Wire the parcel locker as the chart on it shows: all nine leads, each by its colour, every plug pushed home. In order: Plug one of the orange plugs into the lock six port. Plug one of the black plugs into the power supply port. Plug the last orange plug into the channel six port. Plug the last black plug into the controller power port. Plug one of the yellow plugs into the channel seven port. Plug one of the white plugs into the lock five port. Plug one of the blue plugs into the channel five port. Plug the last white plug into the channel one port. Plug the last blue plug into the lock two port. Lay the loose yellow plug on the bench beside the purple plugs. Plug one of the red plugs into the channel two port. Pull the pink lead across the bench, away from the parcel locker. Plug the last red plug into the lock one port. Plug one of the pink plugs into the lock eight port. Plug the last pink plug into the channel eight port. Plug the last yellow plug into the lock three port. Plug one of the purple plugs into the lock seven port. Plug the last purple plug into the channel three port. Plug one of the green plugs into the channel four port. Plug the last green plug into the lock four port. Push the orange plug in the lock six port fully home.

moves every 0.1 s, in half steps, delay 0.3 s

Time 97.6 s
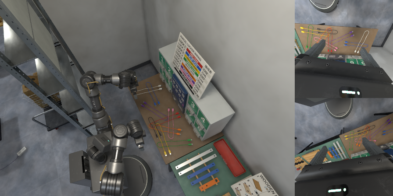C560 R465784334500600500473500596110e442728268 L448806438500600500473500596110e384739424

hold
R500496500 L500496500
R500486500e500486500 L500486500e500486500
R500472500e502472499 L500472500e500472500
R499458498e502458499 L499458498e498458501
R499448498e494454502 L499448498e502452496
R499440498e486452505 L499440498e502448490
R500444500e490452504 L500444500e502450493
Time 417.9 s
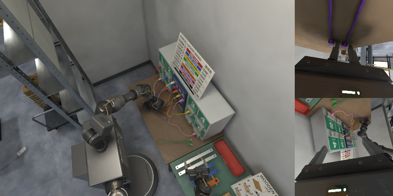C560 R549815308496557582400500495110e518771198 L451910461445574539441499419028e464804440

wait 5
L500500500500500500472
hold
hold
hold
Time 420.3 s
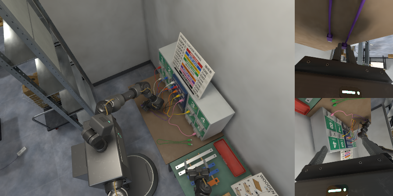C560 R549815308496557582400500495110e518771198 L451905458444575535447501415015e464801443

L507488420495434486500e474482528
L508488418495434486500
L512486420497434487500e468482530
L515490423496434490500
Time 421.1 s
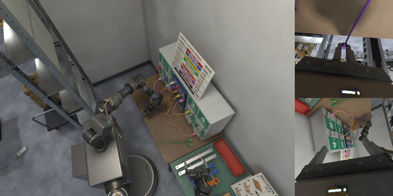C560 R549815308496557582400500495110e518771198 L454900429449585487526500403015e454794453

L531494435499432498500
L534492436500432500500
L533492437500434500500
L534492438499434498500
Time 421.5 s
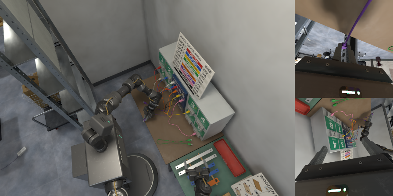C560 R549815308496557582400500495110e518771198 L459899417460585465565500424015e448796456

L536492441499432498500
L545492445499432498500
L553494451496432498500
L561494457495434497500
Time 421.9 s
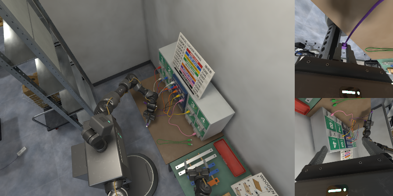C560 R549815308496557582400500495110e518771198 L466897404479585452591500460015e439799459

L565494462493434498500
L566494463493434498500
L566494463495432497500
L566492463495432497500
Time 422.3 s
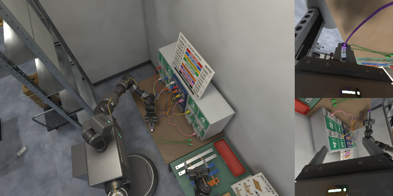C560 R549815308496557582400500495110e518771198 L475896396500584446600499498015e431802460

L566492466493434495500
L567492468493434495500e496536480
L567494473495434497500
L568494480496432495500
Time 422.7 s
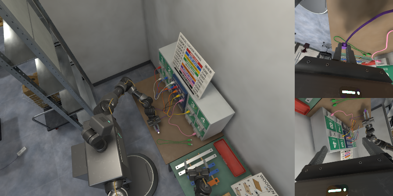C560 R549815308496557582400500495110e518771198 L489894388528581449589499546015e427807458

L568498496498434494500
L570500513499434493500
L572500525499432493500
L571498526499432493500
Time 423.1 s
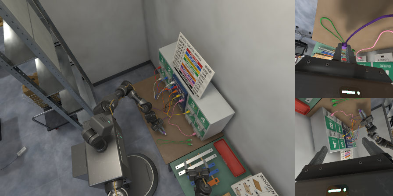C560 R549815308496557582400500495110e519771198 L502893384550579463560499580015e427815454

L571498526501434492500e525544449
L572498527501434492500
L572500527501436492500
L569502530500438494500
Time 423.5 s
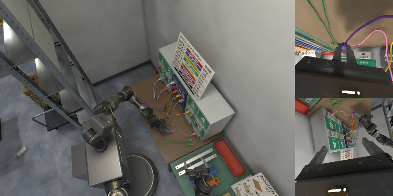C560 R549815308496557582400500495110e519771198 L516893388564576488519499598015e428824446

L563510538500450497500
L561516548500462500500
L553524552501476502500
L545524548501482502500e531502478
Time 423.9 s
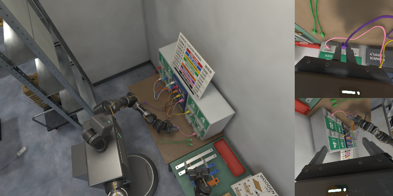C560 R549815308496557582400500495110e518771198 L530893394567573515478500598015e434832435

L534522539500488500500
L528514529498490501500
L519508518
L511504509500496500500
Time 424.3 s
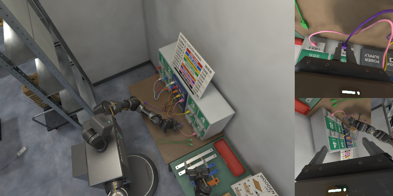C560 R549815308496557582400500495110e518771198 L539897403563573526461500592015e441834428

hold
L501502502
hold
hold
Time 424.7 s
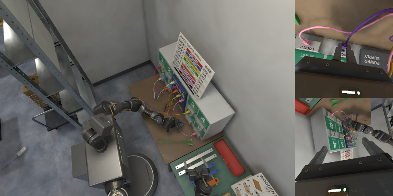C560 R549815308496557582400500495110e518771198 L543899406562573528458500591015e444834426

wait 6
L503500503
L505500506
L511500512
L515498514
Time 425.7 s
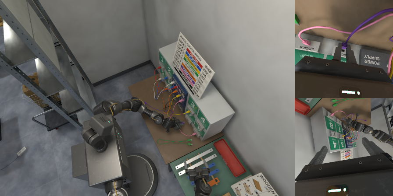C560 R549815308496557582400500495110e518771198 L543899407562573529458500591015e444834426

L516498515500498500500
L518498514
L516498510
L515498508
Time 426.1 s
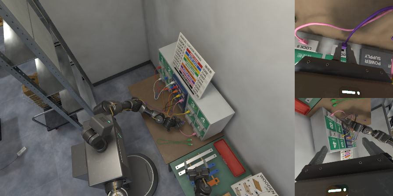C560 R549815308496557582400500495110e518771198 L545899408562573529458500591015e445834425

L510500505
L507500505
hold
hold
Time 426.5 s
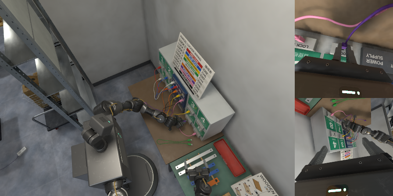C560 R549815308496557582400500495110e518771198 L548899411561573529457500590015e447834424

L500500500
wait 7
L502500499
hold
L506498500
L505498503
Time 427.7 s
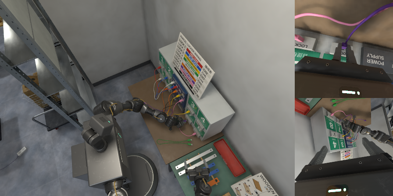C560 R549815308496557582400500495110e518771198 L549899411561573529457500590015e447833424

L507498505
L505500503
L507500505
L508500503
